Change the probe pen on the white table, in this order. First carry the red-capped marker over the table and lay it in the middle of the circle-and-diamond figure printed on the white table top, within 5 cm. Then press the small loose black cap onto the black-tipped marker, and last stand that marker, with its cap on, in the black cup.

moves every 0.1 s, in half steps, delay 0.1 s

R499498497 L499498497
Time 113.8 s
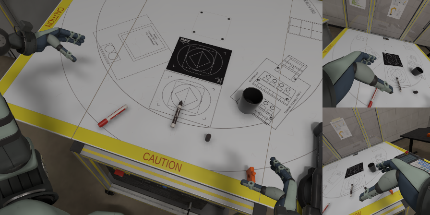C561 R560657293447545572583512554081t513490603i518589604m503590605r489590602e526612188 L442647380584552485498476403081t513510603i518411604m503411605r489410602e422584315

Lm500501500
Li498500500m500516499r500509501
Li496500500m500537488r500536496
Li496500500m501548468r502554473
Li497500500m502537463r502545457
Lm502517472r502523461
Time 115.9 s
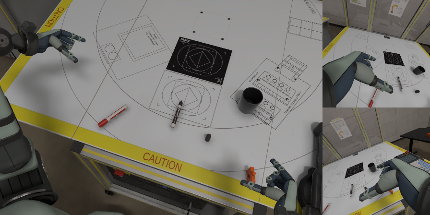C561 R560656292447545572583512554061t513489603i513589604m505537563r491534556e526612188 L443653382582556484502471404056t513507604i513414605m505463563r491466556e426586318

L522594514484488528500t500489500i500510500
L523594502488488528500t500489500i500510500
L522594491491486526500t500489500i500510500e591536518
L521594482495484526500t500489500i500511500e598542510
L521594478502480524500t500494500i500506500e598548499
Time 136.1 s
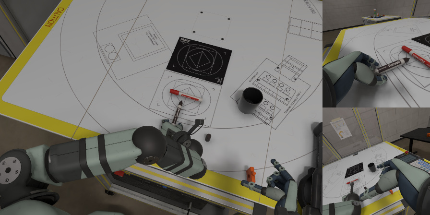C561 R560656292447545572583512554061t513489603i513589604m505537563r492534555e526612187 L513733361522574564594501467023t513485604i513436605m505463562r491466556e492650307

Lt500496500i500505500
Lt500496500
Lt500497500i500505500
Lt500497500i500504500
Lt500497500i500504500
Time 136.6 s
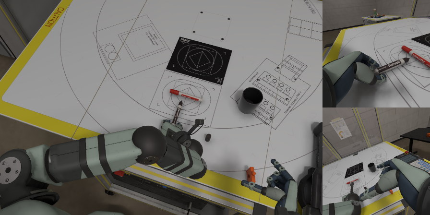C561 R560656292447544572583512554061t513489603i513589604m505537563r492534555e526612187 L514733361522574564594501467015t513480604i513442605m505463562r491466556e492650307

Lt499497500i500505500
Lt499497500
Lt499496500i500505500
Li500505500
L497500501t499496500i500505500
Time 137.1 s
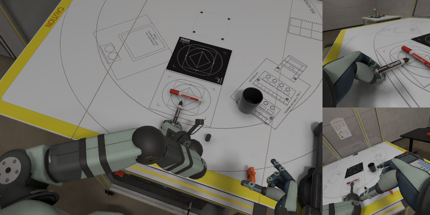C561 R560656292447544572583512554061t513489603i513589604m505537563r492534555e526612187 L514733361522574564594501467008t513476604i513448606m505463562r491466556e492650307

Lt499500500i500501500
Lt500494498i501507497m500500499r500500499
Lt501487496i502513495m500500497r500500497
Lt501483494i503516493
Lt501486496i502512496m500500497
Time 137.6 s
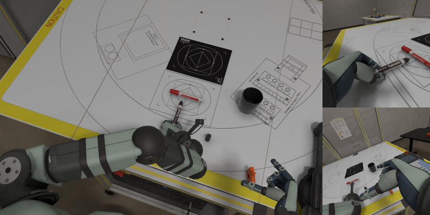C561 R560656292447544572583512554061t513489603i513589604m505537563r492534555e526612187 L514733362522574564594501467006t513475604i513451605m505463560r491466553e492650307

Lt500491498i501508498m500500497r500500498
Lt500493498i501506498r500500498
Lm500500497r500500498
Lr500500498
Lm500500498r500499498
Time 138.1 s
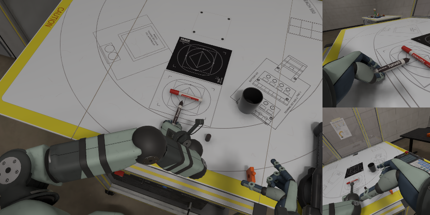C561 R560656292447544572583512554061t513489603i513589604m505537563r492534555e526612187 L514733362522574564594501467006t513475604i513450605m505463556r491466550e492650307

Lm500500498r500499498
hold
hold
Lm500500499r500499499
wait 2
L496484499500506500500
L497470497501514498500
L497470497501524496500
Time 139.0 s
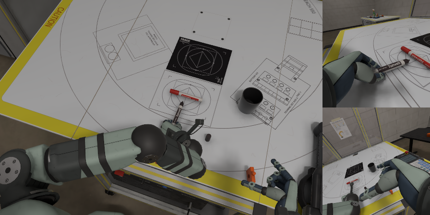C561 R560657293447544572583512554061t513489603i513589604m505537563r492534555e526612187 L514730361525573563593500462006t513475604i513450605m505463554r491464548e492645308

L497480497502532494500
L497482497502536494500
L498484495502538494500
L499486496502538494500
L500486494502536494500
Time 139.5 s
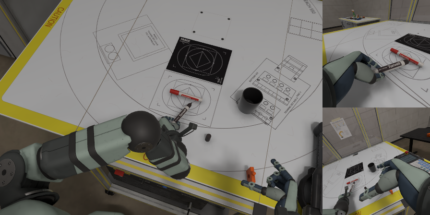C561 R560656292447544572583512554061t513489603i513589604m505537563r492534555e526612187 L514725360549571552575497434006t513475604i513450605m505463554r491464548e489633310

L500486494502536494500
R496500501t500502500i500499500 L500486494502536494500
R492508505501502503500t500505501i500496501 L502486494502536494500
R488518510504506506500t500508501i500492501 L503488492504536495500
R482528515505508508500t500510501i500490501 L503488492504536495500
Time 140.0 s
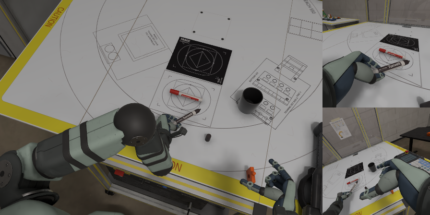C561 R559659294447542574584513552054t513494604i513585605m505537563r492534555e527613188 L516722357567567533547496412006t513475604i513450605m505463554r491464548e486628311

R479536518507510511500t500511500i500489500 L503488492501538496500
R477540517509510512500t500511500i500490500 L503490492502538494500
R477540517509510512500t500511500i500489500 L505490493502536494500
R477540515509512512500t500507500i500494500 L505490491501536496500
R476540515509512512500t500505500i500495500 L505488491502536494500e481480523
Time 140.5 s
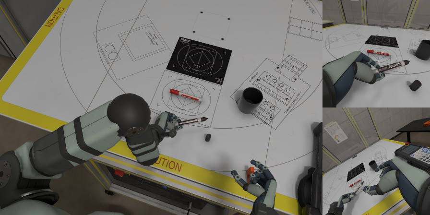C561 R554669299451531581587519545031t513510604i513568605m505537563r492534555e530618190 L518719354576564509514497401006t513475604i513450605m505463554r491464548e483623316

R476538513507510511500t500503500i500495500 L503490492502536494500t502492499i501508498e481480519
R478536513507508511500t500503500 L503490492501534496500t502493499i501507498e481480519
R481532512507508509500t500503500 L505490493501530496500t502492498i501508497r500500499e485488518
R483530511505508508500t500504500i500496500m500500499 L505490493499528496500t501490497i502510497m500499499e495502513
R483530511505508508500t499500500i499500500 L505490493499528496500t501488496i502512496e502514511
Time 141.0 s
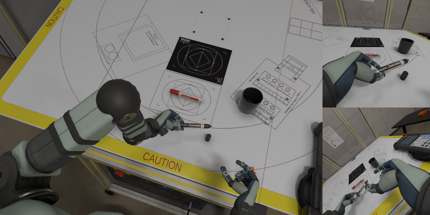C561 R549679302456521587589525539024t513514604i513563605m505537563r492534555e534625194 L520717352578561486484498401006t514475604i513450605m505463553r491464547e479620320

R481530512505508508500t500502500i500498500 L505488491501530496500t501486495i502513495e503526520
R481532512505508508500t500501500i500501500 L505488491501532496500t501485495i502515494e499532533
R479532516507508509500t500501500i500501500 L508488490499530491500t501485495i503516494
R478536520509510512500 L509486486493528485500e487542555
R479536522509510512500 L511484483487524478500e467538573
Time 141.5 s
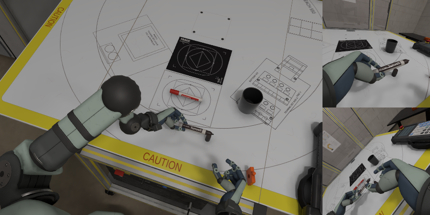C561 R544688307462511592589531533022t513515604i513563605m505537562r492534555e537634200 L522713349576555465459500409006t513474604i514450605m505462553r491464547e477627329

R479534524507510511500 L511482481484520473500e451538584
R478530526507510511500 L513480477480520472500e446540578
R480526527507510511500 L513478475480520472500e446542568
R484524526507510509500 L515480476481518470500e449548560
R488518528507508509500 L514480478483518470500e452552551
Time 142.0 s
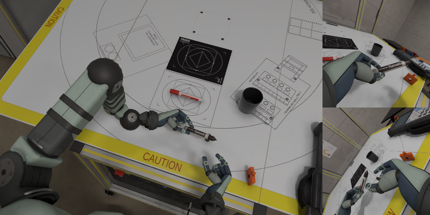C561 R539696315470502595588538527022t513515604i513564605m505537562r492534555e538645209 L526708343579527445443498418006t513474604i514450605m505462553r491464547e463638349

R489514526505508508500 L514480478482518472500e460554539
R490510522505508508500 L515480476480518472500e463556533
R492506516 L511484481485514477500t502490497i501511496e475546521
L503492491t502491498i500509497e491522507
Lt502493498i500507497
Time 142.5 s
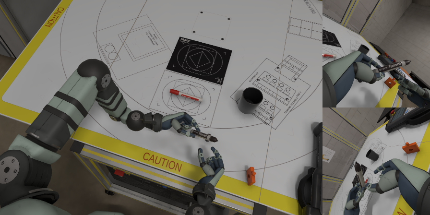C561 R537699321474497597587542525022t513515604i513564605m505537562r492534555e537649214 L529703338574503433433501426006t513475604i514450605m505462553r491464547e455649356

Lt501493498i500506498
hold
hold
hold
hold
L499498496
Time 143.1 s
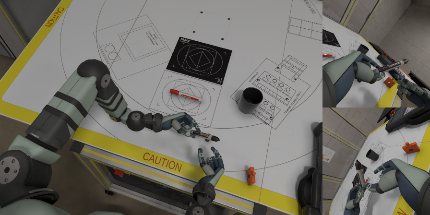C561 R537698321474497597587542525022t513515604i513564605m505537562r492534555e537649214 L529703338574503433433500426006t514474604i513449605m505462553r491464547e455649356

R498496495 L502498494
hold
hold
hold
R502490511505500508500t500503500i500497500
R504480525509498516500
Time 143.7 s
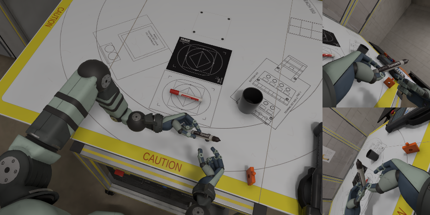C561 R537698321474496597587543525022t513515604i513564605m505537562r492534555e537650214 L530703338574503433433500426006t514474604i513449605m505462553r491464547e455649356

R502476529508498513500t500508499i500493499m500500498r500501498 Lt499494499i501508498m500500501
R502478524504500508500t500501500i500499500m500500501r500500501
R502482518t500503500i500497500m500500501r500500501
R501488509502500501500t500498500i500501500
R499494502i500501500
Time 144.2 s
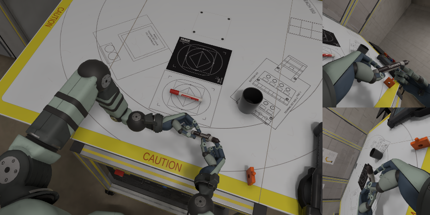C561 R538692328474489596583549528015t513520604i513559605m505537562r492534556e536649217 L530703338574503433433500426007t513475605i513450606m505462553r491464547e455649356

hold
R499498497 Lt501492498i501507498
Rt500501500i500499500
Rt500504500i500496500
hold
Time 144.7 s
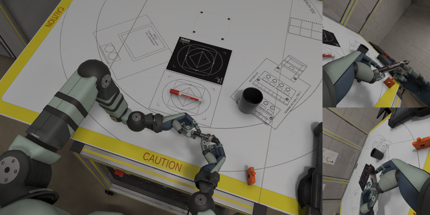C561 R538692328474489596583549528016t513520604i513559605m505537562r492534556e536649217 L530703338574503433433500426007t513475604i513450606m505462554r491464547e455649356

Rt500504500i500496500
Rt500503500i500496500
Rt500503500i500496500
Rt500503500i500496500
Rt500503500i500496500
Rt500503500i500496500
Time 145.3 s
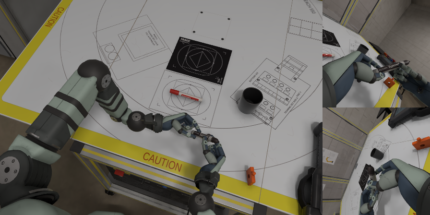C561 R538692328474489596583549528007t513525604i513553605m505537562r492534556e536649217 L530703338574503433433500426007t513475604i513450606m505462554r491464547e455649356

Rt500499500i500499500
Rt500504499i500495499m500500499r500500499
Rt500508498i501492497m500500497r500500497
Rt501508498
Rt501509498i501492498m500500497
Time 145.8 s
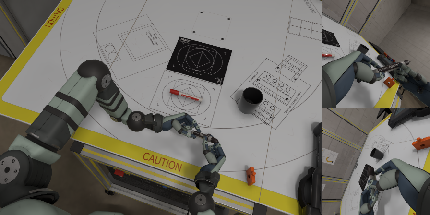C561 R538692328474489596583549528005t512526604i513551605m505537560r492534554e536649217 L530703338574503433433500426007t513475604i513450606m505462554r491464547e455649356

Rm500500497r500500498
Rr500500498
Rm500500497r500500498
hold
Rm500500498r500500498
Rm500500498r500500498
hold
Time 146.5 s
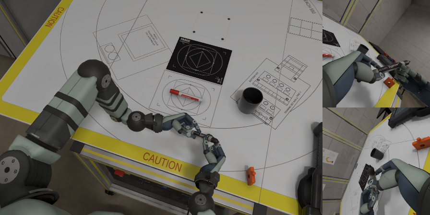C561 R538692328474489596583549528005t513527604i513551606m506537555r492534549e536649217 L530703338574503433433500426007t513475604i513450606m505462554r491464547e455649356

Rm500500498r500501498
hold
Lt501495498i501505498
Lt500498500i500502500
Rm500501499r500501499 Lt500501500i500499500e492506504
hold
Lt500501500i500499500
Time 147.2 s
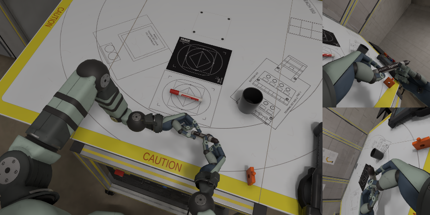C561 R538692328474489596583549528005t513527604i513551606m506538553r492535547e536649217 L530703338574503433433500426009t512476605i513449606m505462554r491464547e454650357

Lt500501500i500499500
Lt500503500i499497500
Lt500506500i499492500m500501502r500501502
Lt501509500i500489500m500501503r500502505
Lt500509500i500490500m500501506r500502506
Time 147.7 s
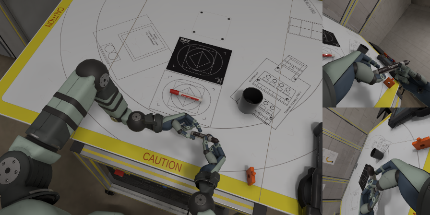C561 R538692328474489596583549528006t513527604i513551606m506538553r492536547e536649217 L530703338574503433433501426017t512482605i512442606m505463555r491465549e454650357

Lt500505500r500501505
Lt500501500m500500505r500500504
Lm500500503
hold
Lm500500501
hold
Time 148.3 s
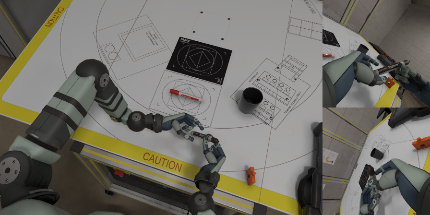C561 R538692328474489596583549528006t513527604i513551606m506538553r492536547e536649217 L530703338574503433433500426024t513486605i512435606m505463562r491466555e454650357

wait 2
L496498499
L488504510e481510510
L479512524502500501500e463518519
R499502497499498497500 L474520535509500510500e455502520
R499504496496498494500 L479528539519498519500e456484516
R503510492490494486500 L493532538523498525500e476474506
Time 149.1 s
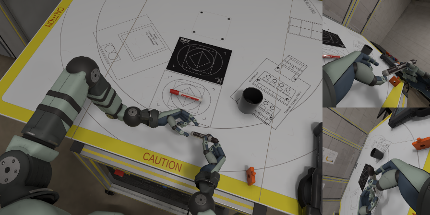C561 R538693328473491596583548528005t513527604i513551606m506538553r492536547e536649217 L525708346574513434433501426024t513486605i512435606m505463562r491466555e445650361

R506518489483490477500 L507536534524498528500
R509520488480490474500 L520538526524496528500
R509522488480490474500 L531540520524496528500
R506522489480488474500 L537538509526496528500
R505520491480488472500 L541536498524496528500
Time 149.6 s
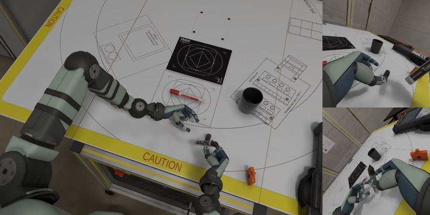C561 R540700326464515592590532530005t513527604i513551606m506538553r492536547e535643219 L531721353568546442435500424024t513486605i512435606m505463562r491466555e451642357

R504520489480488472500 L541530485519498519500
R504520489480490474500 L535526481511498510500
R503522491480490474500 L518516485504498506500
R503520492480488472500 L505502493
R503520492480488472500
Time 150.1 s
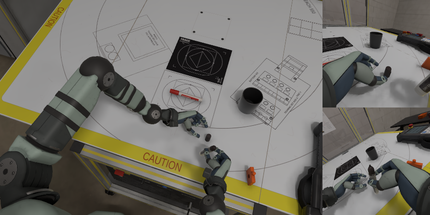C561 R542707323462542582593514535005t513527604i513551606m506538553r492536547e533638222 L538727351563558448436500423024t513486605i512435606m505463562r491466555e460641353

R503520492482490474500
R503526492486492480500
R502526494491496488500
R499516496496498494500
hold
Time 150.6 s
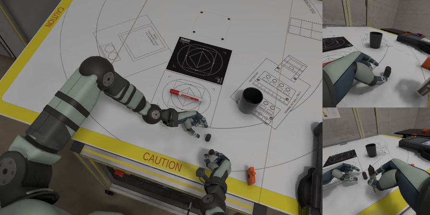C561 R543714322465557575592503540005t513527604i513551606m506538553r492536547e531638226 L538727351563558448436500423024t513486605i512435606m505463562r491466555e460641352

hold
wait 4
Ri502491497r500501500 L498498499
hold
hold
hold
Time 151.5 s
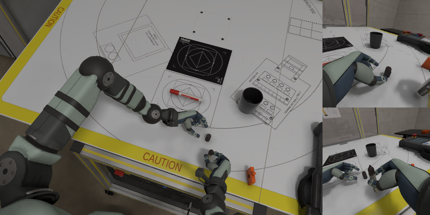C561 R542714322465557574592503540005t513526604i514551605m506538553r492537547e531638226 L538727351563558448436500423024t513486605i512435606m505463562r491466555e459641353

L511506493500514500500t500499500i500503500
L521514488500528500500t500495499i500507499
L523514483500524500500t500498500i500503500
L522510480500516500500t500498500i500504499
L514504484t500495500i501507499m500500499r500500499
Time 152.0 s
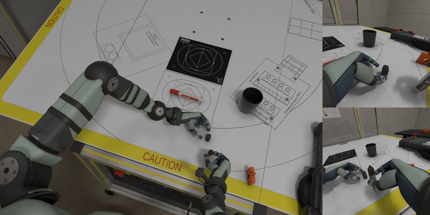C561 R542714322465557574592503540005t513526604i514550605m506538553r492537547e531638226 L542730348554558439425500434019t513483604i513440606m505463562r491466555e463647351

L506498489t500498500i500504500m500500501r500500501
L502498494t500496500i500504500
Lt500496500i500503500m500500501
L499498497i500505500
Lt500496500
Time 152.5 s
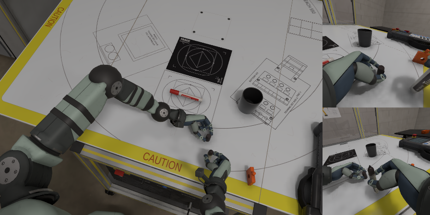C561 R542714322465557575592503540005t513526604i514550605m506538553r492537547e531638226 L544730347553558438424500435011t513478604i513446605m505463563r491466556e464648351

Lt500496500i500504500
Lt500499500i500501500
Lt500495498i501505498m500500499r500500498
Lt500494498i501507498m500500497
Lt500492498i501508498r500500497
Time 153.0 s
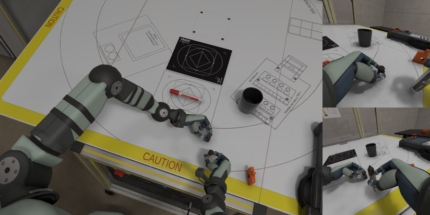C561 R542714322465557575592503540005t513526604i514550605m506538553r492537547e531638226 L544730347553558438424500435008t513476604i513449605m505463562r491466555e464648351

Lm500500497
Lm500500497r500500498
Lr500500498
L499494497m500500497r500500498
R499500497t502508497i500492497 L499476497
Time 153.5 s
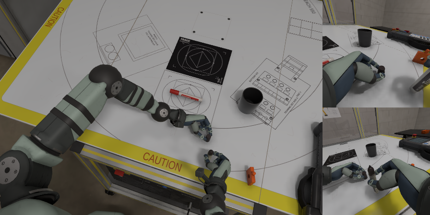C561 R542714322465557574592503540005t513526604i514550605m506538553r492537547e531638226 L544730347553558438424500435007t512476604i513449605m506463558r491466552e464647351

R499502497 L498452495t501493499m500500497r500500498
R499504497 L498428493500504500500
R499504497 L498412489500506500500
R499504497 L496404482500506500500r500499499
R499502497 L496402471498508499500
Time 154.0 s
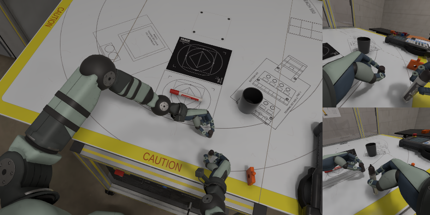C561 R542715322465557574592503540006t514526604i513550605m506538553r492537547e531639227 L544713345552558437422500437007t512476605i513449605m506463555r491466550e459631349

R499500497 L493410455498508499500
L491424443499506502500
L491450437500506500500
L491476437
L492498446
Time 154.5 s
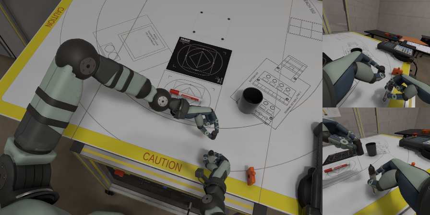C561 R542715322465557575591503540006t514526604i513550605m506538553r492537547e531639227 L542694332548557433419500442007t512476605i513449605m506463555r491465549e455615343

L494510457499502502500
L496510475
hold
Rt500508498
hold
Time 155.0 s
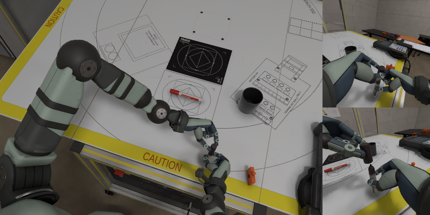C561 R542715322465557574592503540006t514526604i513550605m506538553r492537547e531639227 L541696325547557432418499442007t512476605i513449605m506463555r491465549e456615342

hold
L501508496502500501500
L505518493505498504500
L504524495
L501526498
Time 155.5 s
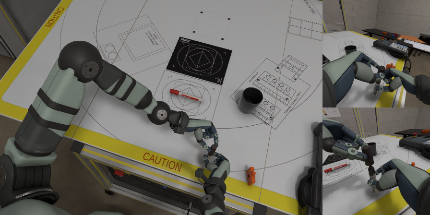C561 R542715322465557574592503540006t513526604i513550605m506538553r492537547e531639227 L542698324546559434419499442007t512476605i513449605m506463555r491465549e459616341

L498528499
L496526499
L497516497
L499504497
hold
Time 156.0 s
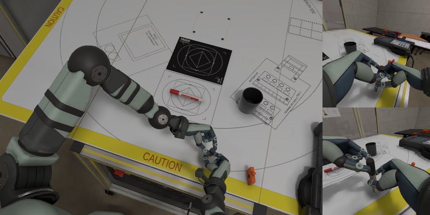C561 R542715322465557574592503540006t513526604i513550605m506538553r492537547e531639227 L542705325546559434419499442007t513476605i513449605m506463555r491465549e461621343

hold
Rt500504499i501496499
Rt500501500i500499500
Rt500499500i500501500
hold
Rt500499500i500501500
Rt500499500i500501500
Rt500497500i499503500
hold
Ri500503500m500499502r500499502
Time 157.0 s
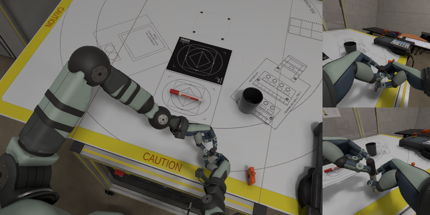C561 R542715322465557575592503540010t513523604i513554605m506538553r492537547e531639227 L542705325546559434419499442007t513476605i513449605m506463555r491465549e461621343

Ri500502500m500499503r500498505
Ri500502500m500499506r500498505
Rm500499504r500498506
R502498490m500500502r500499504
R509496476m500500502
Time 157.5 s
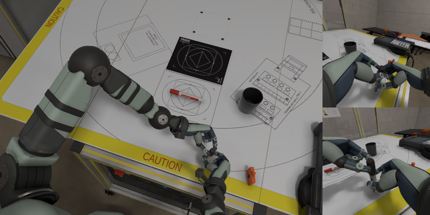C561 R543715322465557574591503540013t513522604i513557605m506536558r492534554e531639226 L542705325546559434419499442007t513476605i513449605m506463555r491465549e461621343

R512488468
R511478470r500500501
R508464477t500503500i500496500m499500504
R503452486501500498500t499504500i500495500
R500446494t500504500i501495500
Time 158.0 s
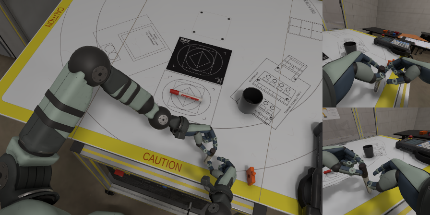C561 R545708316466557575592502540009t513523604i513555606m505536562r492534555e532632220 L542705325546559434419499442007t513476605i513449605m506463555r491465549e461621343

R500442500501500498500t500504500i501494500
R497450509501500496500t500503500i501495500
R490464522t500503500i500495500
R489482526t500503500i500494500 Lt502493498r500499499
R491500520t500504500i500495500
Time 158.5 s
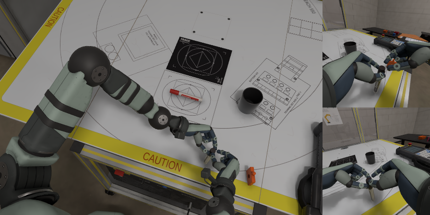C561 R544697320467557575592500540001t513528604i513547606m505537563r492534556e529625221 L542705325546559434419499442007t513476605i513449605m506463555r491465549e461621343

R493512508i501495499
R497512501501500498500t500504500
R499514497t500504500
R499518497t499502499i500498499
R499520497t499508497i501492497m501500498r500500498
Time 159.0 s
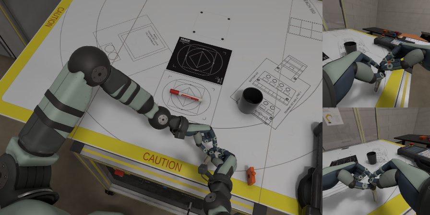C561 R543699321467557576592499540000t514530605i515542605m505537563r492534556e529627223 L542705325546559434419499442007t513475604i513449606m506463555r491464548e461621343

Rt500515494i502486494m501500497
Rt500518493i502485493r500500497
Rt500517493m500500497
Rm500500497r500500498
R498506495r500500498
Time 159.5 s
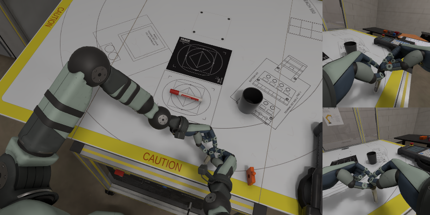C561 R544700321467556576592499540000t516531604i516538604m506537559r492534552e529628223 L542705325546559434419499442007t513475604i513448606m506463555r491464548e461621343

R498494495i501488494m500500497r500500498
R502482490t499513495i501491495m500500499
R506474477t499501499i499503500m500500502r500500501 Lt500494498
R510474459t499488501i498518502m500500505r500500504 L497494497
R515482442t499483501i498521502m500500505r500500505 L497490497
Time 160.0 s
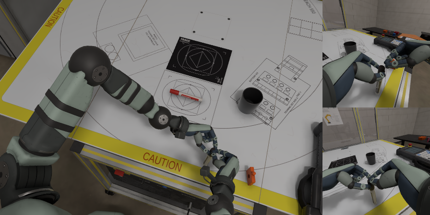C561 R545696317467557575592500540000t513530604i514543604m506536559r492534552e529623218 L542704325546559434419499442007t513475604i513449606m506463555r491464548e461620343

R517488434i498520501 L499488497
R518492432t500491500 L499486497
R515494448 L499488497
R505496474
Ri500501500
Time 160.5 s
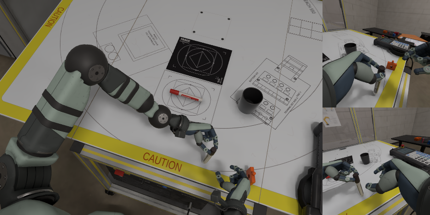C561 R549694303467557575592500540022t512515604i512563605m506537562r492534556e530620206 L542702324546559434419499442007t513475604i513449606m506463555r491464548e460618342

hold
hold
hold
hold
hold
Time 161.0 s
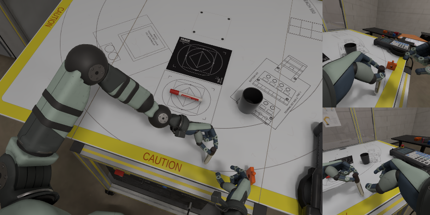C561 R549694303467557575592500540023t512515604i512564605m506537562r492534556e530620206 L542702324546559434419499442007t513475604i513449606m506463555r491464548e460619342

hold
hold
hold
hold
hold
